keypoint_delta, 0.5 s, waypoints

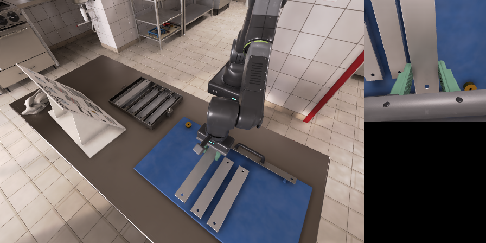R 95 547 292, 0 100 0, -80 0 60, 39. Base. Camera 1510, -2 78 63, 100 2 0

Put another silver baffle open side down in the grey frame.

R401493650470500523532501475 B500500500
